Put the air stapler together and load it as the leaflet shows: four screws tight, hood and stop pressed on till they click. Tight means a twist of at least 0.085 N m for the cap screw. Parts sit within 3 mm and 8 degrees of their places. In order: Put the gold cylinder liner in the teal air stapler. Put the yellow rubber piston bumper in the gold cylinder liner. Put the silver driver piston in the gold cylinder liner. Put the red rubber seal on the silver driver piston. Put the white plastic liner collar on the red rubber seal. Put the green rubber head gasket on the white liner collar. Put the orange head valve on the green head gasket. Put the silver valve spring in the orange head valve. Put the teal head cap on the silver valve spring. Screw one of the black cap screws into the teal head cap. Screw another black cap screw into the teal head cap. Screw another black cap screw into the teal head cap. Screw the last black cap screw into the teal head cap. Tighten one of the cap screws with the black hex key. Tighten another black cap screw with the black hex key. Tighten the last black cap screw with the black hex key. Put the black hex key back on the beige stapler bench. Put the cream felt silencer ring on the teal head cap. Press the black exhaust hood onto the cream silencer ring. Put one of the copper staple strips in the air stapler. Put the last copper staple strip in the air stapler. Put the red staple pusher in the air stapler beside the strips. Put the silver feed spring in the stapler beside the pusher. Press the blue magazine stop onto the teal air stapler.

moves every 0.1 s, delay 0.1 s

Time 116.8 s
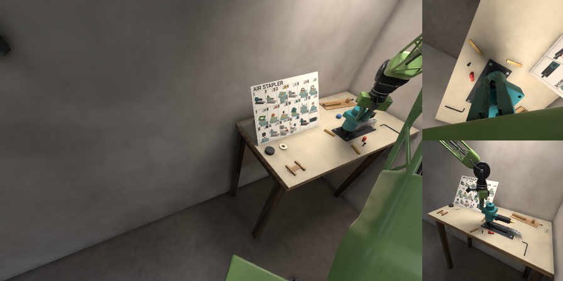C545 R679643421500600500408500538013e625517341 E523545

R511501512
R505501513
R496501506
R490499495
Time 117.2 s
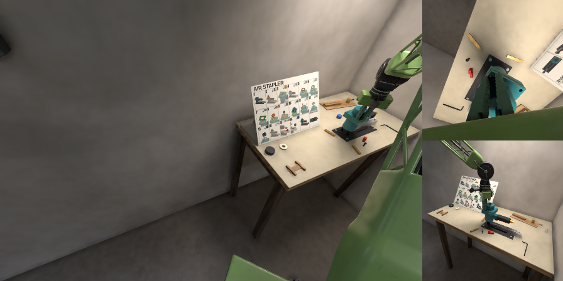C545 R681643425500600500407500538013e627520343 E523545

R489500488
R496500488
R504500494
R510500504
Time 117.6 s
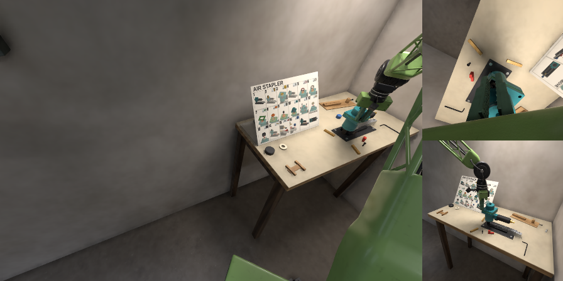C545 R679643421500600500407500538013e625517341 E523545

R511500512
R504500512
R497500506
R490500496
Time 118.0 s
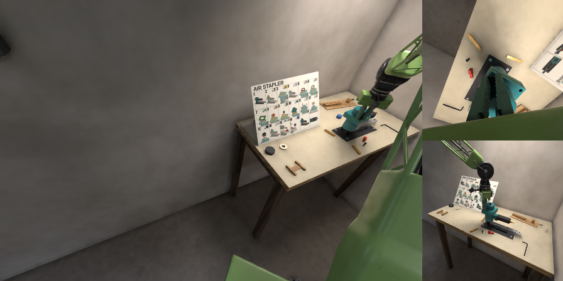C545 R681643425499600500407500538013e627520343 E523545

R489500488
R496500488
R504500494
R510500505
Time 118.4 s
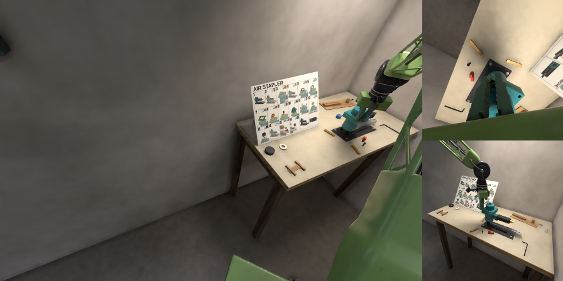C545 R680643421500600500407500538013e625517341 E523545

R511500512
R504501512
R497501506
R490500495
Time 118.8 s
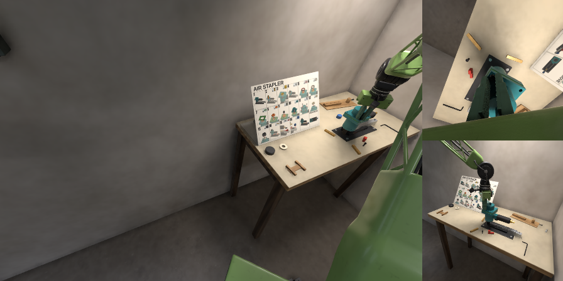C545 R681643425499600500407499538013e627520343 E523545

R489500488
R496499488
R504499494
R510500504
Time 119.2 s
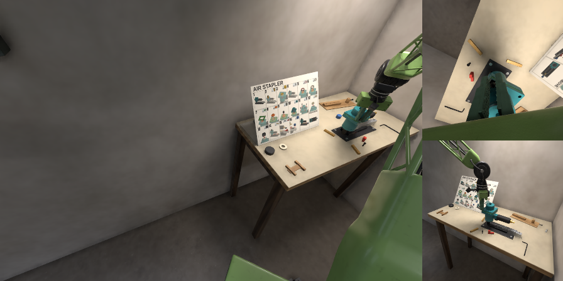C545 R679643422500600500407500538013e625517341 E523545

R512501512
R509501511
hold
hold
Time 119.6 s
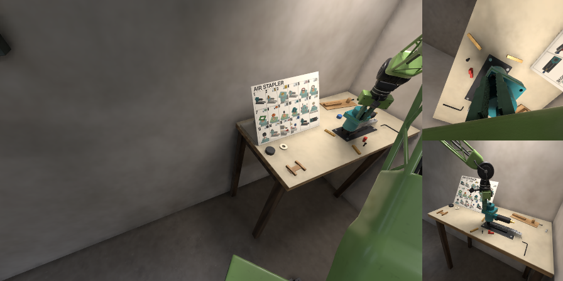C545 R682643425499600500407499538015e627520343 E523545

R499500501
R494500501
R490500495
R489499488
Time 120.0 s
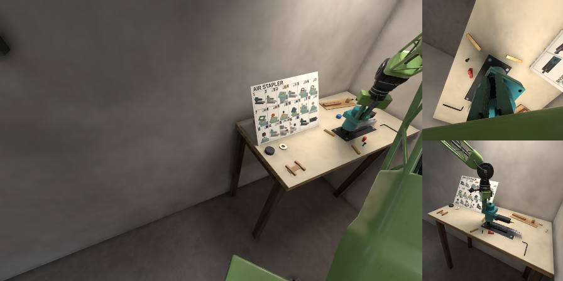C545 R680643425500600500408500538013e626520343 E523545

R496499488
R504499494
R511500504
R512501512
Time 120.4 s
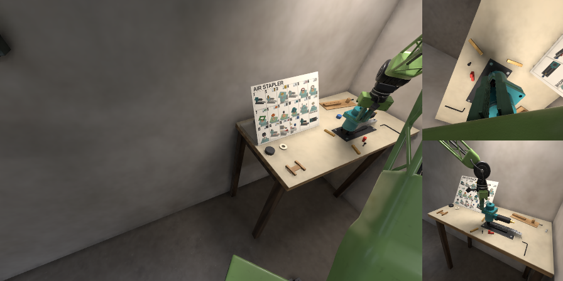C545 R680643422500600500407500538013e625517341 E523545

R505501513
R496501506
R490499495
R489500488
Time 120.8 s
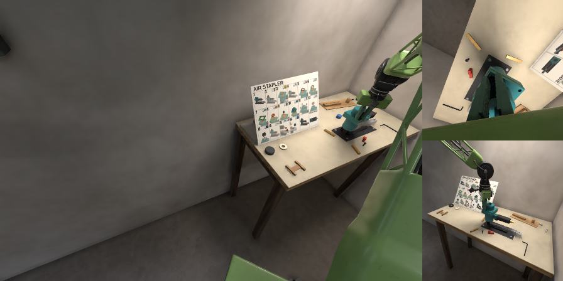C545 R680643424500600500407500538014e626519342 E523545

R496500488
R504499494
R510500505
R511501512
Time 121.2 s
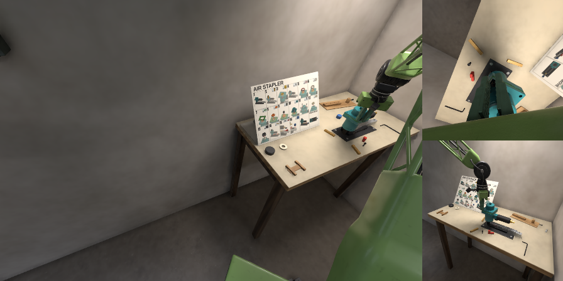C545 R680643422500600500407500538014e625517341 E523545

R504501512
R496500506
R490499495
R489500488
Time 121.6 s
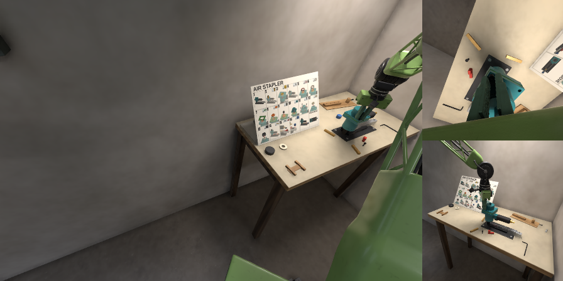C545 R680643425500600500407500538014e626520343 E523545

R496500488
R504500494
R510500504
R511500512
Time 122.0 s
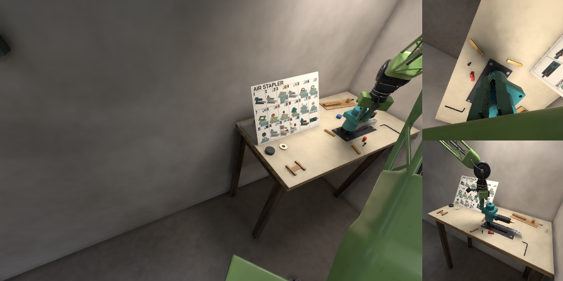C545 R680643422500600500407500538014e625517341 E523545

R505501513
R497501506
R490500495
R489500488
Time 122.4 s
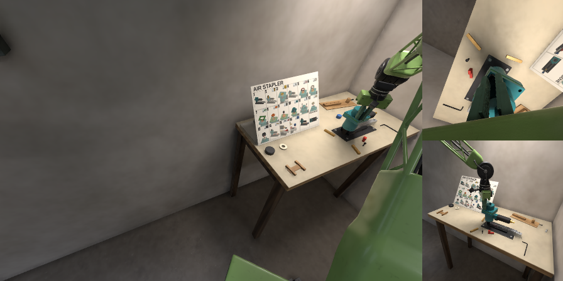C545 R680643425500600500407500538013e626520343 E523545

R496499488
R503499494
R510501504
R512501512
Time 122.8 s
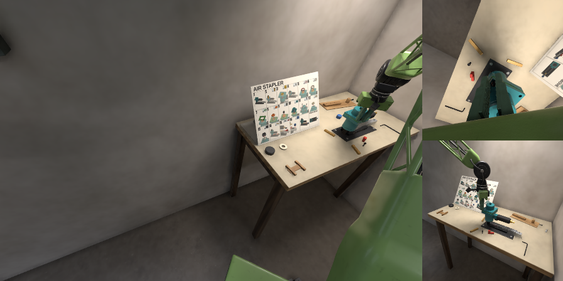C545 R680643422500600500407500538013e625517341 E523545

R505501513
R497501507
R495501500
R497500495
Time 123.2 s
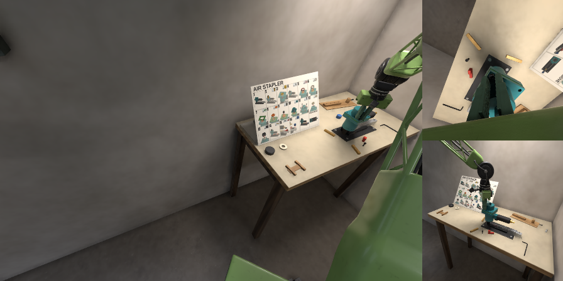C545 R681643425499600500407500538013e626520343 E523545

hold
hold
hold
R500500499
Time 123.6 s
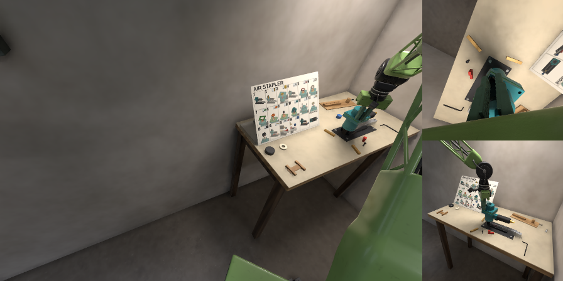C545 R680643424500600500407500538013e626519342 E523545

hold
hold
hold
R500496500
R502491499
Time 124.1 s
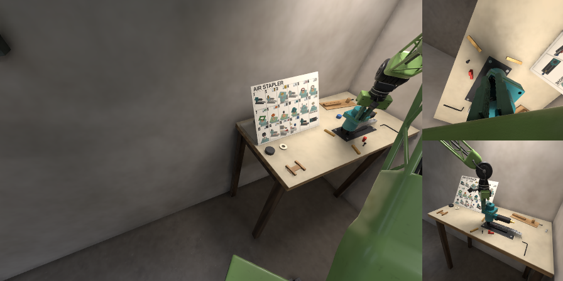C545 R680643424500600500407500538013e626518342 E523545

R508485495500499500500
R515485490500498500513
R521498485500497500500
R525516483500496500500
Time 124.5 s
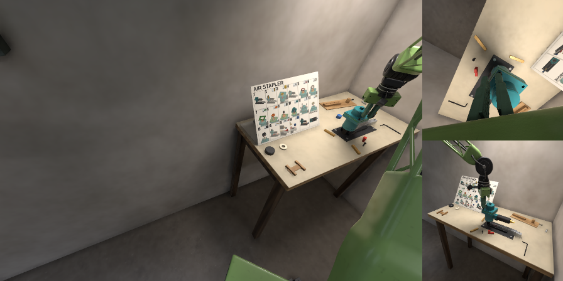C545 R686638420500600500407500536020e628516339 E523545

R525534483
R521544485500498500500
R516547489500498500500
R513545491500498500500
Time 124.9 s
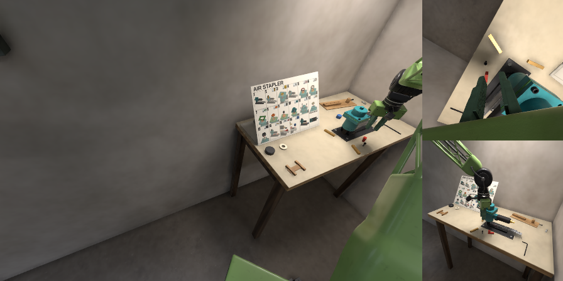C545 R694652414500600500405500532026e635521339 E523545

R509532494
R505520496500499499500
R502508498
R501503499
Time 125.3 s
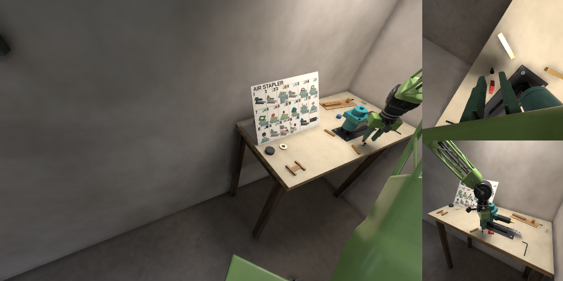C545 R698665412500600500405500530026e641528342 E523545

hold
hold
hold
R500505500
R500510500
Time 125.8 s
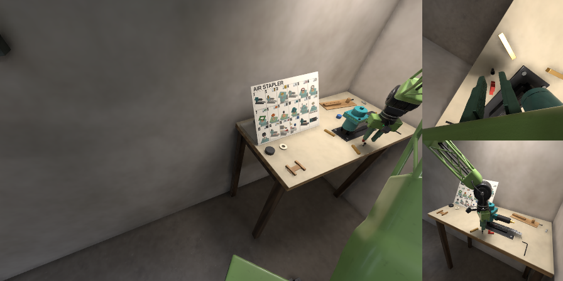C545 R698666412500600500405500530026e641529342 E523545

R500516500
R501518500
R501515500
R500508500
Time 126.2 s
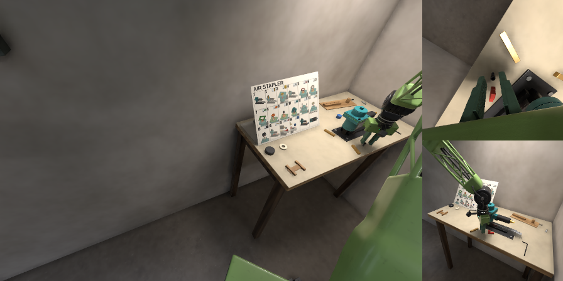C545 R698672412500600500405500530026e643532344 E523545

hold
R500501500
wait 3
R500500500500500500474
hold
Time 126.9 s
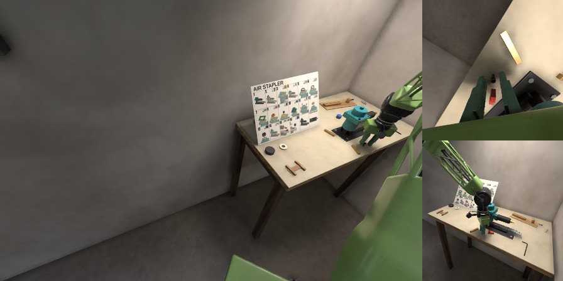C545 R698673412500600500405500530026e643533345 E523545

hold
hold
hold
hold
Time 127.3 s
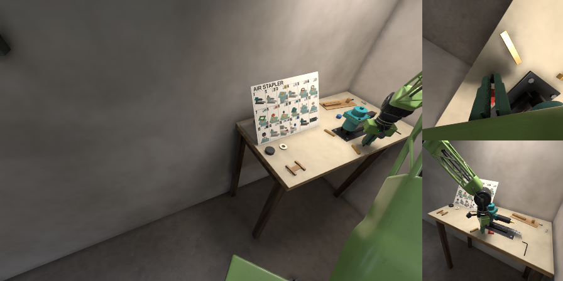C545 R698673412500600500405500530009e643533344 E523545

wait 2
R500495500
R500487501
R499473503500499500500
R498460507
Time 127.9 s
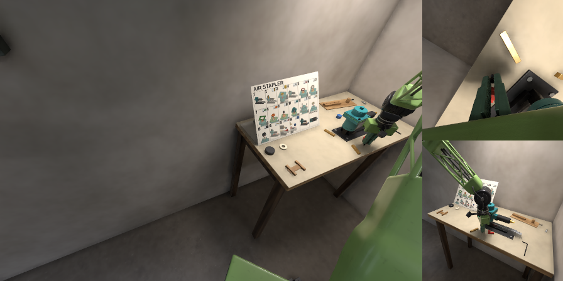C545 R698671412500600500405500530009e643532344 E523545

R497448512500498500500
R495444516500497500500
R494443520500496500500
R494445524500495500500
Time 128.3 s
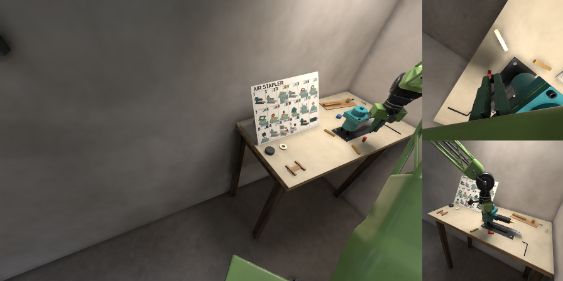C545 R697650416500600500404500527009e637524340 E523545

R493452531500494500500
R490462538500492501500
R488480546500491500500
R488497548500491500500
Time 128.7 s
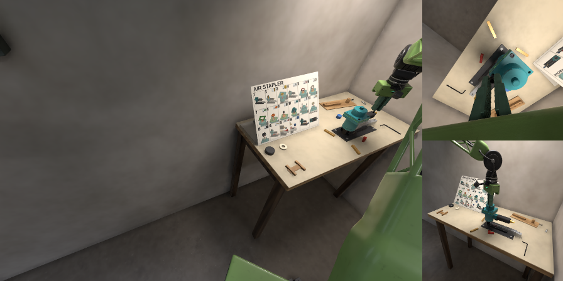C545 R693629429500600500402500519009e631522342 E523545

R490510538500493500500
R494518524500495500500
R498520511
R499520504
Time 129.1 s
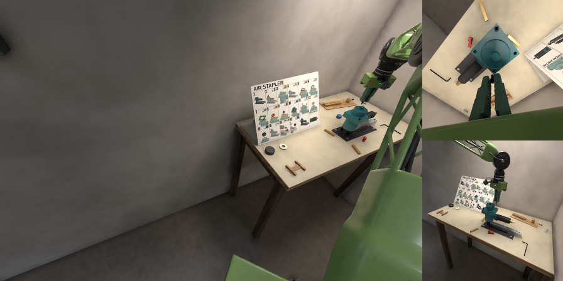C545 R689631445500600500400500508009e630531353 E523545

R500515500
R500509500
R500504500
hold
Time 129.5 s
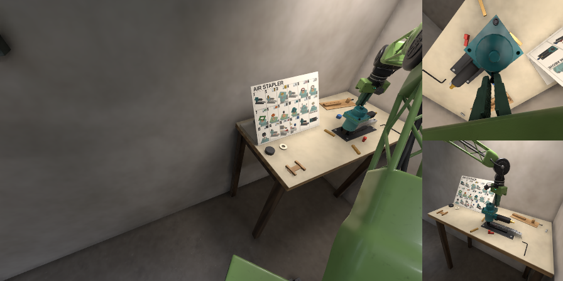C545 R689638446500600500400500508009e631534354 E523545

hold
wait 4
R500500500502500500500
R500500500503500500500
hold
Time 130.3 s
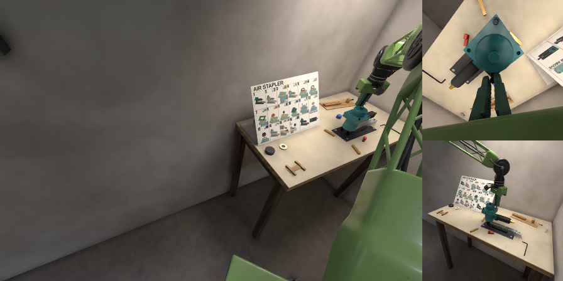C545 R689638446500600502400500508009e631533353 E523545

hold
hold
hold
hold
R500502500
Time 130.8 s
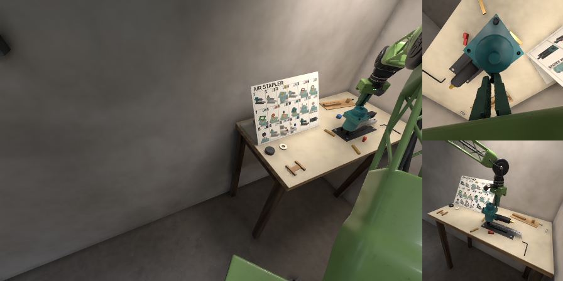C545 R689638446500600503400500508009e631533353 E523545

R500504500
R500505500
R500504500
hold
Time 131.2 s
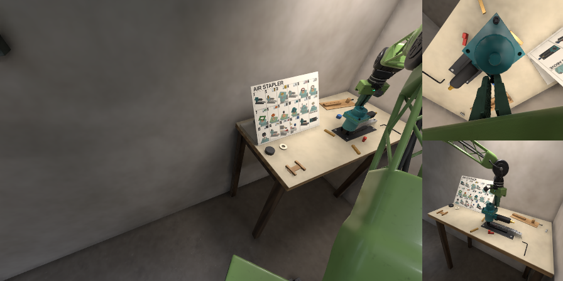C545 R689639446500600503400500508009e631533354 E523545

hold
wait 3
R500502500
R500503500
R500505500
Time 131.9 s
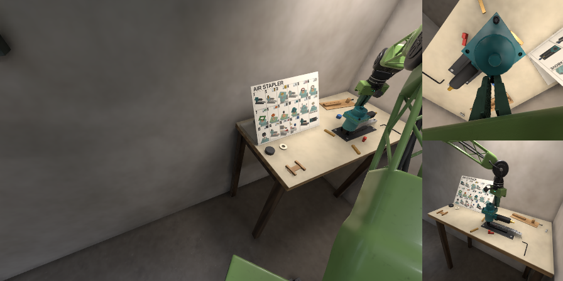C545 R689640446500600503400500508009e631533354 E523545

R500506500
R500506500
R500504500
hold
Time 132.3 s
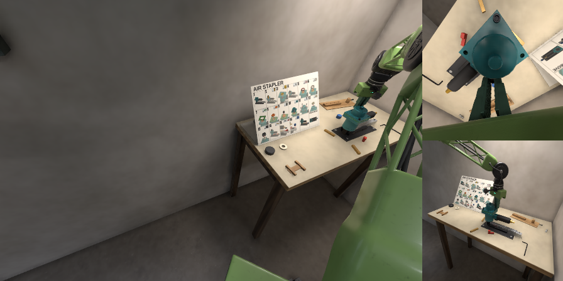C545 R689642446500600502400500508009e631534354 E523545

hold
hold
R500501500500517500500
R500501500500532500500
R500501500500525500500
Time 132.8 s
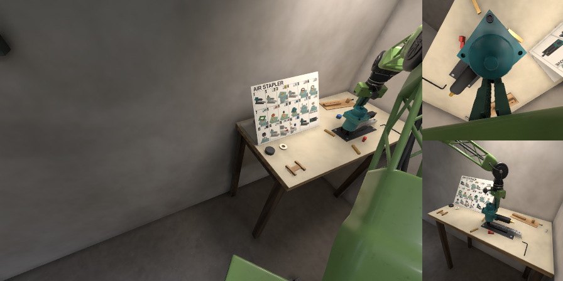C545 R689642446501600502403500524009e631534354 E523545

R500501500500509500514
R500501500500501500504
R500501500500500500500
R499500500499500501500
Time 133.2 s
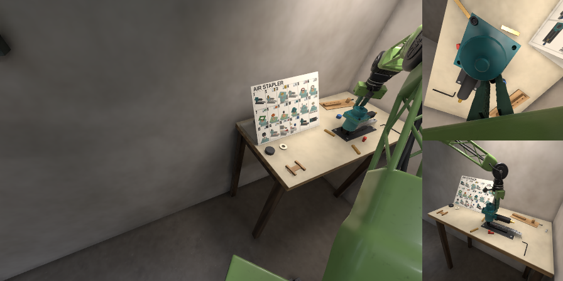C545 R689643445501600502408500538013e631534354 E523545

R497501500498500501500
R495501499
R494500497499499500500
R498499495
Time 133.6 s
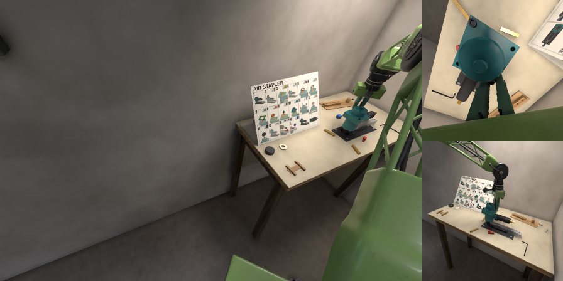C545 R688643445500600500408500538014e631535355 E523545

R504500496
R510500503
R512500512
R505501513
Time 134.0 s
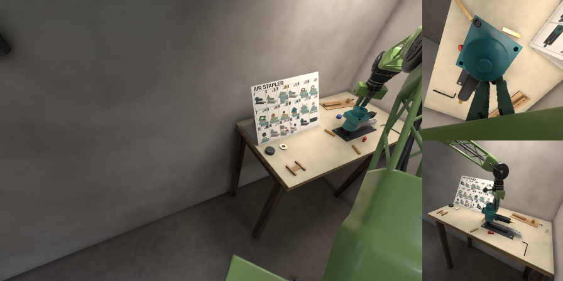C545 R690643445500600500407500537014e632535355 E523545

R497501507
R490500496
R488500488
R495499487
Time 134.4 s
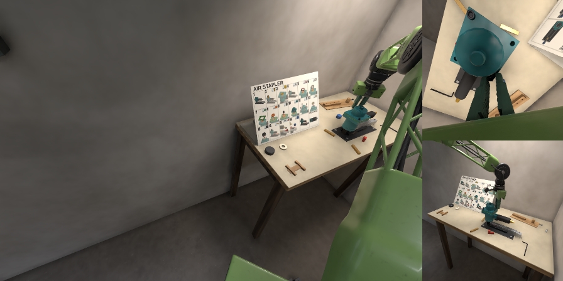C545 R689643446500600500407500537015e631537356 E523545

R503499494
R510500504
R512500512
R505501512
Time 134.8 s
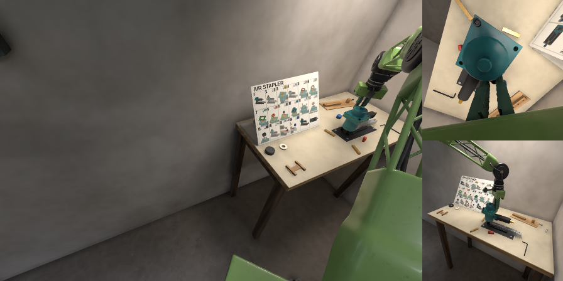C545 R690643446500600500407500537015e632535355 E523545

R497501507
R490500497
R488500488
R495500487
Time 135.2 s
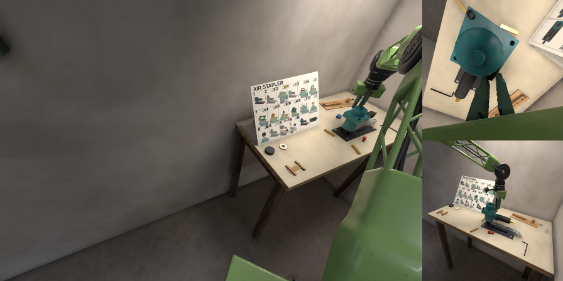C545 R688643446500600500407500537014e631535356 E523545

R504499493
R510500504
R511500511
R505501513
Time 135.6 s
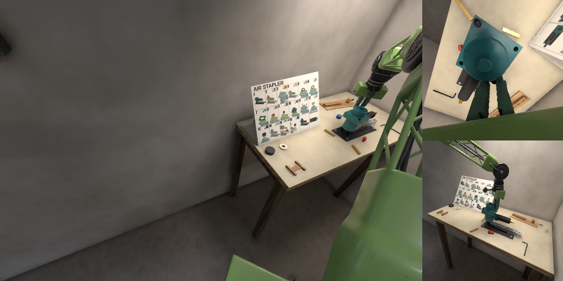C545 R691643446500600500407500537014e633537356 E523545

R497500507
R490500497
R488500488
R495500487
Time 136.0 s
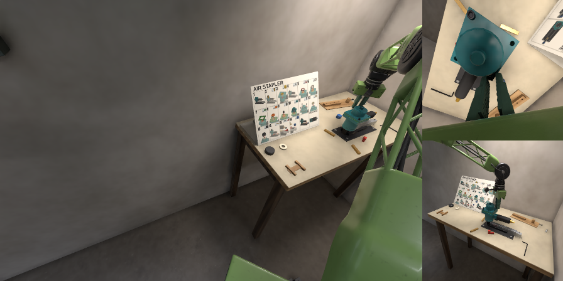C545 R688643446500600500407500537014e631535356 E523545

R503500493
R510500504
R512500512
R505500513
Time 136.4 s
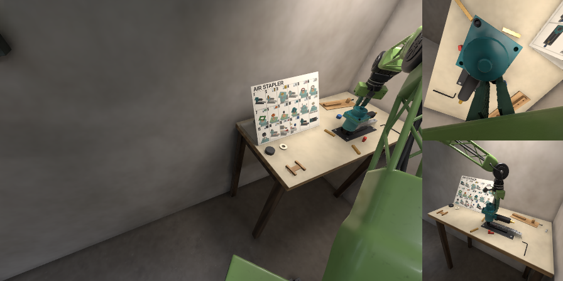C545 R690643446500600500407500537015e632535355 E523545

R497500507
R495500503
hold
hold
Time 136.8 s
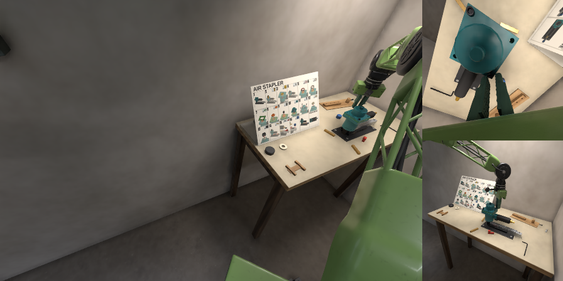C545 R690643448500600500407500537013e632538357 E523545

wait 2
R494501493
R490501486
R495500487
R504499494
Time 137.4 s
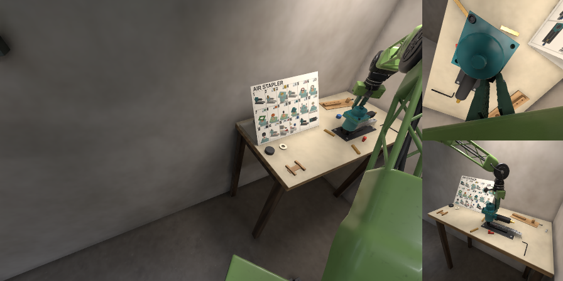C545 R688643445500600500407500537015e631535356 E523545

R510499505
R511499512
R504501513
R496501506
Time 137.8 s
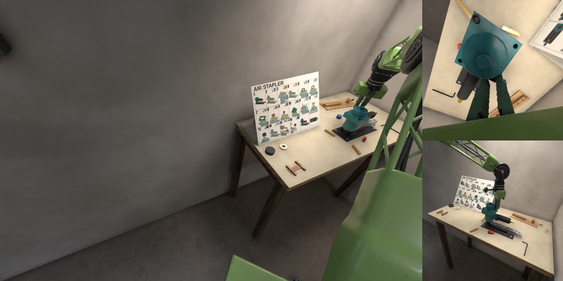C545 R691643447500600500407500537014e633538357 E523545

R490500495
R489500488
R496500487
R504500494
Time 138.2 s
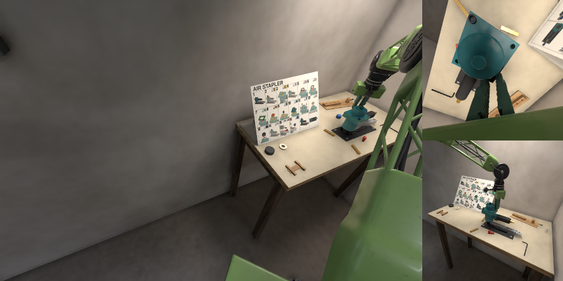C545 R688643445500600500407500537014e631534355 E523545

R510500504
R511500512
R505500513
R496500506
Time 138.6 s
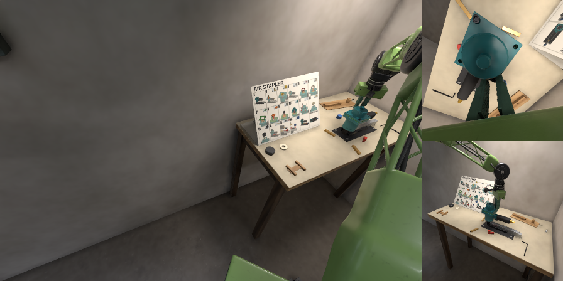C545 R691643446500600500407500537015e633537356 E523545

R490500496
R489501488
R496500488
R504499494
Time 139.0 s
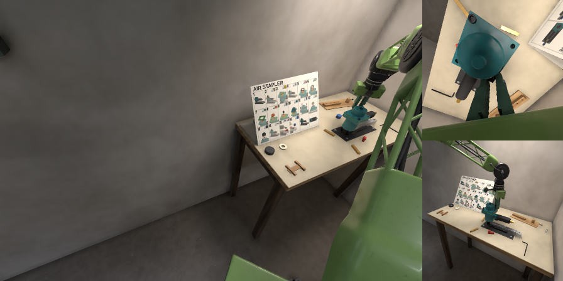C545 R688643445501600500407500537014e631534355 E523545

R510500504
R511501512
R504501513
R496501506
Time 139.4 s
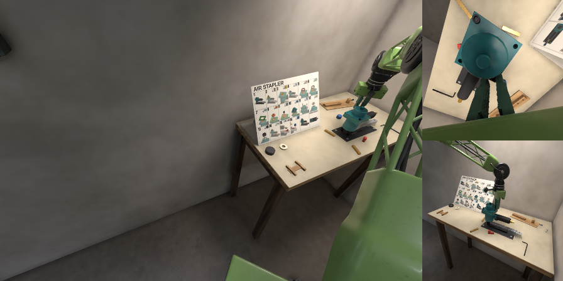C545 R691643446500600500407500537014e633537356 E523545

R490500496
R489500488
R496500487
R503499492
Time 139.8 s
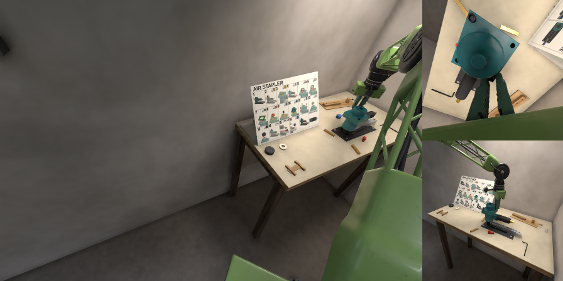C545 R688643446501600500407500537014e631535355 E523545

R510500504
R511500512
R505501513
R497501507
